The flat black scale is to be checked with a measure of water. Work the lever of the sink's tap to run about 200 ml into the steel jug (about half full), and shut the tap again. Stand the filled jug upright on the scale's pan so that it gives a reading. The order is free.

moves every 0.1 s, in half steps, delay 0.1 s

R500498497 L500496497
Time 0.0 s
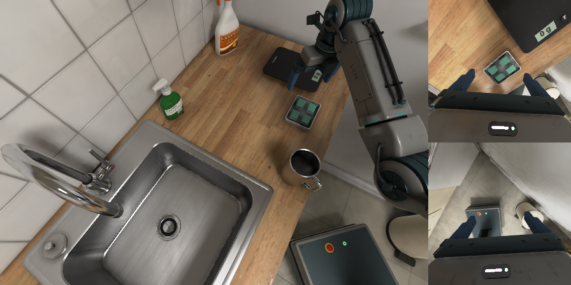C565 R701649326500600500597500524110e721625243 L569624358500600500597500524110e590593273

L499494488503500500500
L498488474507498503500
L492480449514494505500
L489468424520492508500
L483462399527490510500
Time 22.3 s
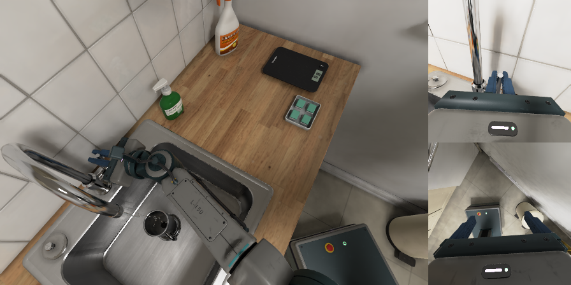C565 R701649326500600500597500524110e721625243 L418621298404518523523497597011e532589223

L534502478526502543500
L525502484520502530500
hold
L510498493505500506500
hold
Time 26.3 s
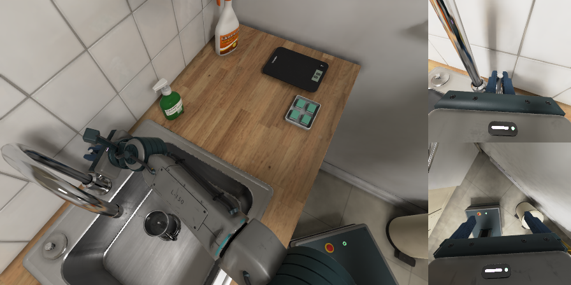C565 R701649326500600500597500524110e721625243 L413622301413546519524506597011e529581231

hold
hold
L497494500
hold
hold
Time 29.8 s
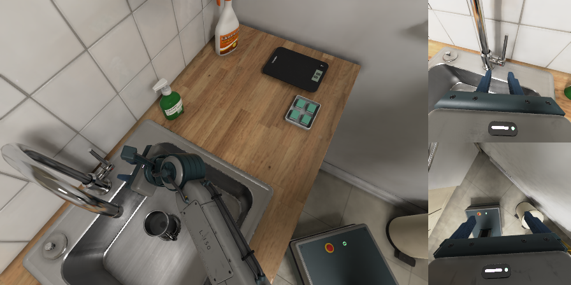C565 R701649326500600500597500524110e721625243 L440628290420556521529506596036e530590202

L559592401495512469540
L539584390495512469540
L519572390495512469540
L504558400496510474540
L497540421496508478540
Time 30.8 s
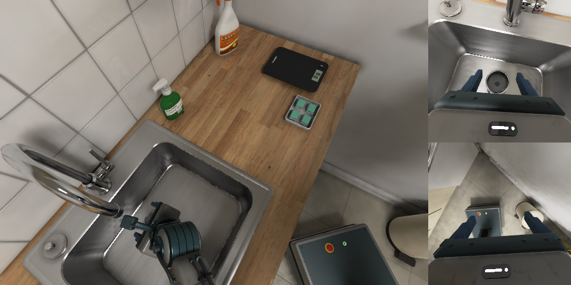C565 R701649326500600500597500524110e721625243 L448650262441577526541500591076e524577174

hold
L502496499
hold
hold
hold
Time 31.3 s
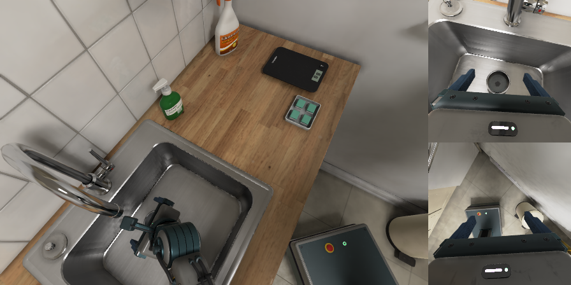C565 R701649326500600500597500524110e721625243 L448650262441576526540500591110e524577174

L502510499
L498528501
L494556502
L491580504
L489600505
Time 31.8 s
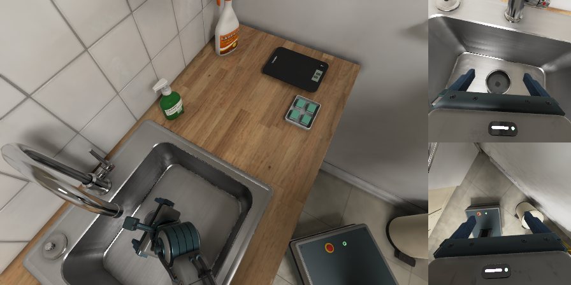C565 R701649326500600500597500524110e721625243 L447655262441576526540500591110e526581176

L491608504
L492602503
L497588502
L500570500
L503552500500500500500
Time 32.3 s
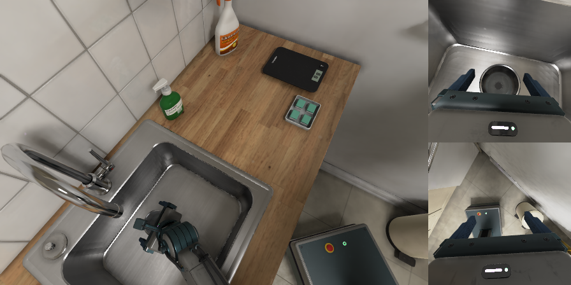C565 R701649326500600500597500524110e721625243 L445676263441577526540500591110e534594189

L503532498
L503514498
hold
L503498498500500500460
L502496499500500500460
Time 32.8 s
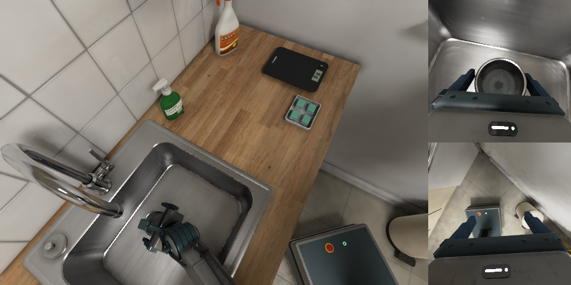C565 R701649326500600500597500524110e721625243 L445682263441577526541500591110e537597194

L502496499500500500460
hold
hold
L503496498500500500460
L503496498500500500460
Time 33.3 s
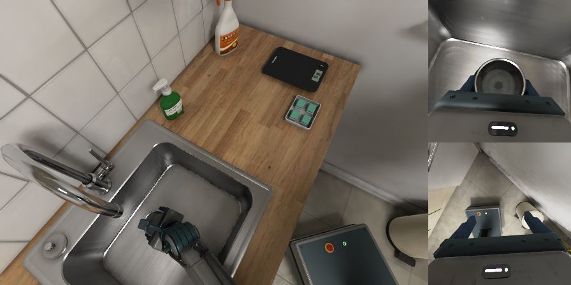C565 R701649326500600500597500524110e721625243 L445681263441577526541500591079e537597195

L503496498500500500490
L503496498500500500490
L503496498500500500490
hold
hold
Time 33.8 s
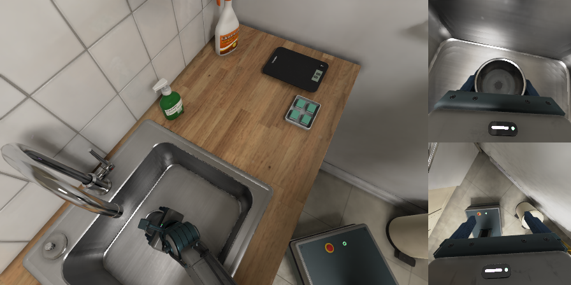C565 R701649326500600500597500524110e721625243 L445682263441577526541500591079e537597194

hold
hold
hold
hold
hold
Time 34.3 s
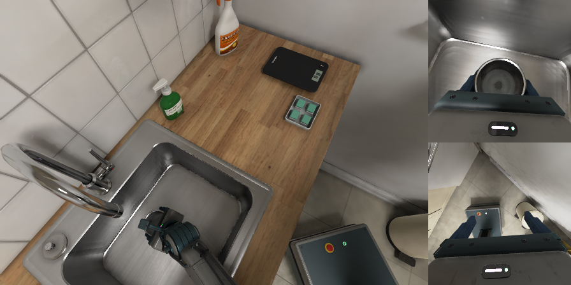C565 R701649326500600500597500524110e721625243 L445682263441577526541500591079e537597194

L506480501
L511462505
L521430512
L531406519501502502500
L549386526501504502500
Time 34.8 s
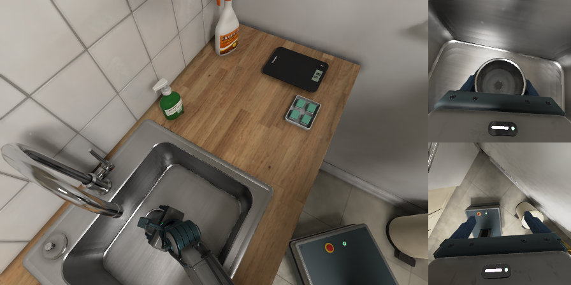C565 R700649326500600500597500524110e721625243 L446676264442577526540500591079e536596191

L562378534501506502500
L571376543500508500500
L576376546500508500500
L577378548502508499500
L578378550500510500500
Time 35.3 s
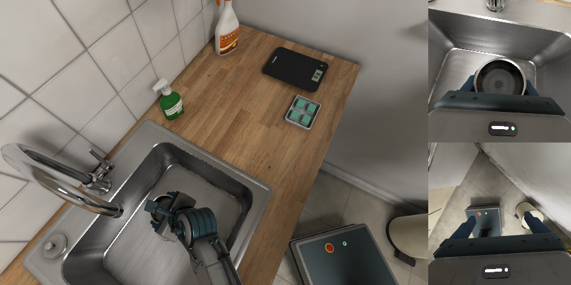C565 R701649326500600500597500524110e721625243 L458654271442577528544500590079e530587179

L578380550500510500500
L580382553500510500500
L583390561500510500500
L588402570501512502500
L591420585503516500500
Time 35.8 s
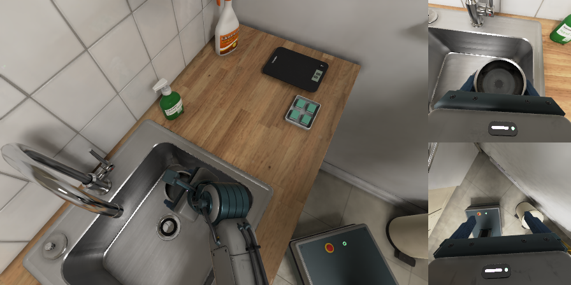C565 R701649326500600500597500524110e721625243 L472634281444577531549500587079e524579177

L595440597503518500500
L595458607500518500500
L594474612500518500500
L593484615500520500500
L594488617501520502500
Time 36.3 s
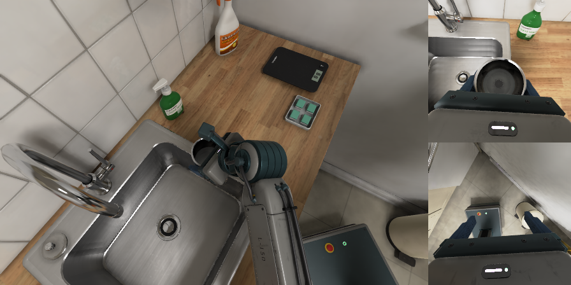C565 R701649326500600500597500524110e721625243 L489624300448577537558500581079e533593190

L594490617501520502500
L593490615502520499500
L593492615502520499500
L593492615502520499500
L593492615500520500500
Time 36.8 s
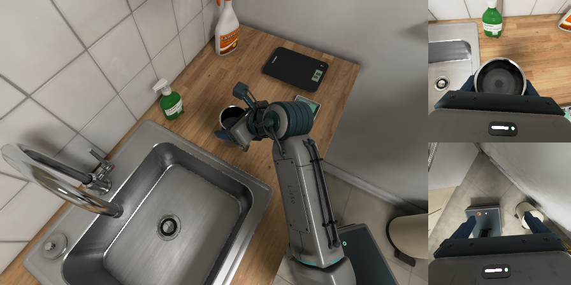C565 R701649326500600500597500524110e721625243 L506623323454577544569500573079e551607214

L595490614500520500500
L595490614500520500500
L595490614501520502500
L595490614501520502500
L595490614500520500500
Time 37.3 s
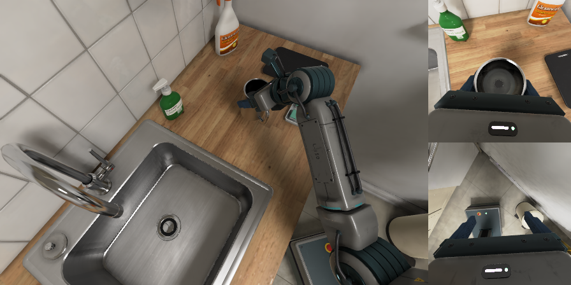C565 R701649326500600500597500524110e721625243 L526623349460577550579500561079e569611237

L595490614502520499500
L594492612502520499500
L594492612500520500500
L593492611500520500500
L594490612500520500500
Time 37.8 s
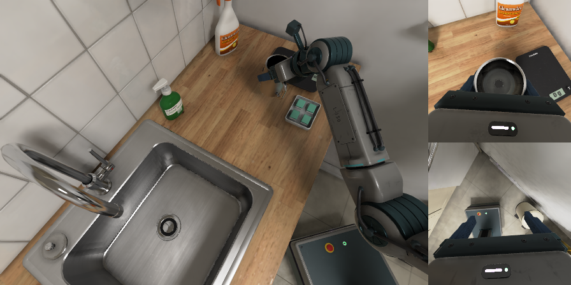C565 R701649326500600500597500524110e721625243 L544622372468577555586500550079e584606256

L593492611500520500500
L593492611502518499500
L589496609502518499500
L582502599502514499500
L571510584500512500500
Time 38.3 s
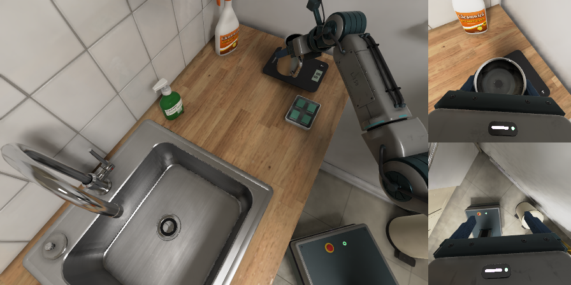C565 R701649326500600500597500524110e721625243 L562622395475577559592500539079e594594273

L556516563
L539516543
L522510524
hold
hold
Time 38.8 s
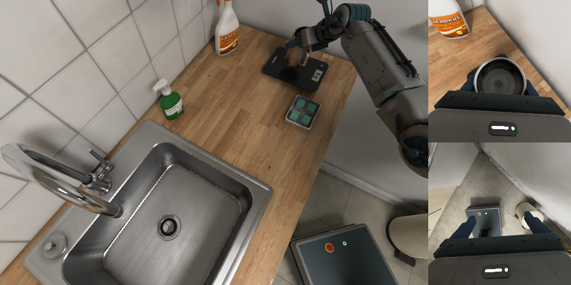C565 R701649326500600500597500524110e721625243 L571626407477577560594500535079e598581284

hold
hold
hold
hold
hold
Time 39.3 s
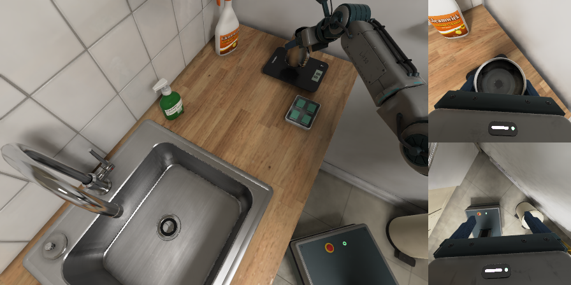C565 R701649326500600500597500524110e721625243 L571626407478577560594500535079e598580284

L498494494
hold
hold
hold
L501494494
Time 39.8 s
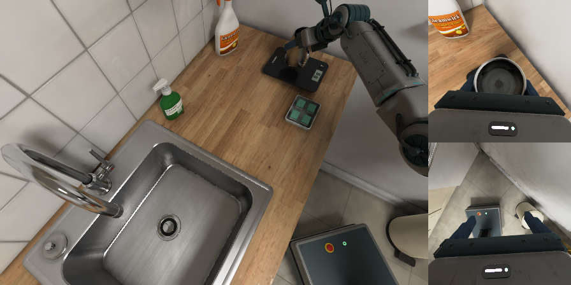C565 R701649326500600500597500524110e721625243 L571626407478577560594500535079e598580284

hold
hold
hold
L501498494
L501502494
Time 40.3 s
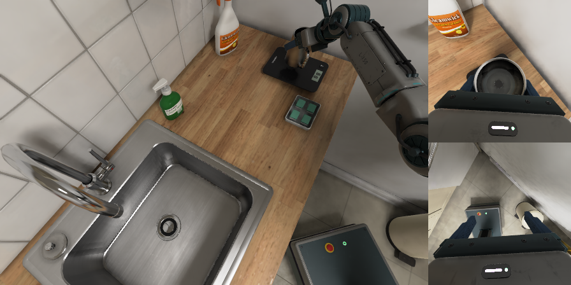C565 R701649326500600500597500524110e721625243 L571626407478577560594500535079e598581284

L501506494
L500508497
L500508497
L502508496
L501508494
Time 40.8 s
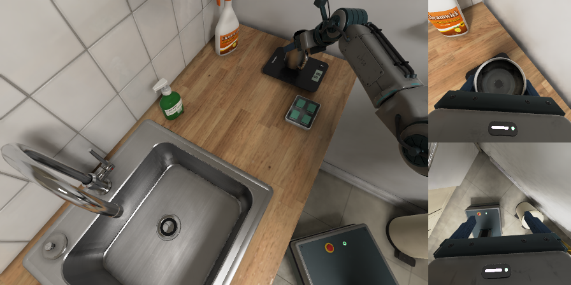C565 R701649326500600500597500524110e721625243 L571629407478577560594500535079e597580284

L501508494
L501508494
L501508494
L502508496
L502508496
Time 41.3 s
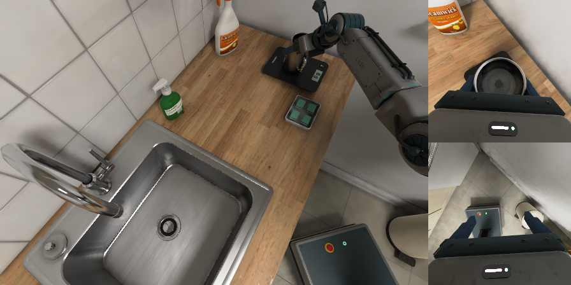C565 R701649326500600500597500524110e721625243 L571632407478577560594500535079e597580284

L502508496
L501508494
L501508494
L499508496
L501510494
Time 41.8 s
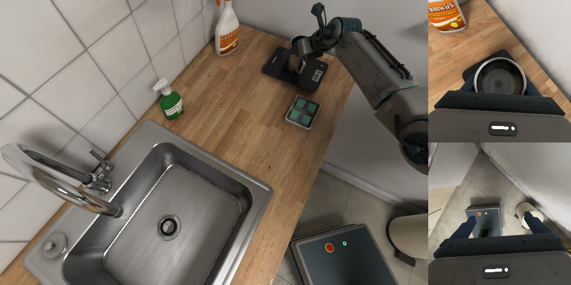C565 R701649326500600500597500524110e721625243 L571634407478577560594500535079e597579285

L501494494
hold
hold
hold
hold
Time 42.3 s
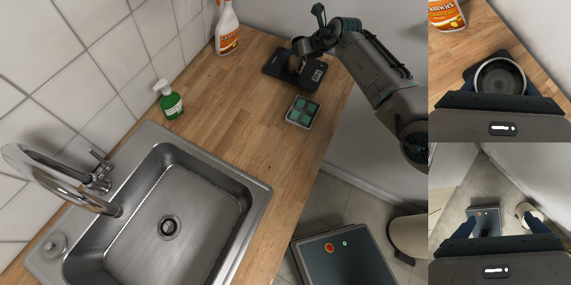C565 R701649326500600500597500524110e721625243 L571634407478577560594500535079e597579285

hold
L499494496502500499531
hold
hold
hold
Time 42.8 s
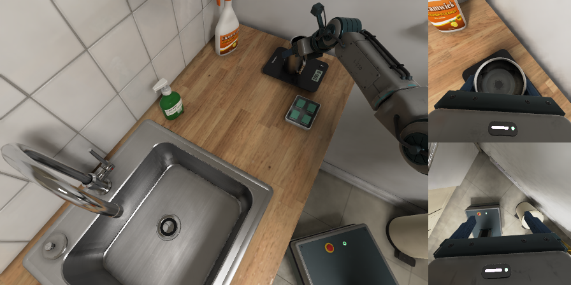C565 R701649326500600500597500524110e721625243 L571634407478577560594500535079e597580285

hold
hold
L502494496
L505482489
L508466480
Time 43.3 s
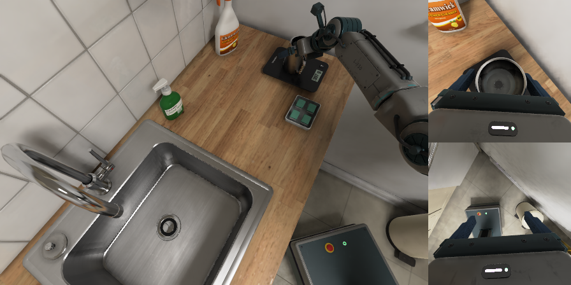C565 R701649326500600500597500524110e721625243 L571634407478577560594499535110e597580285

L513448463
L519432444
L528426423
L532430408
L534442404
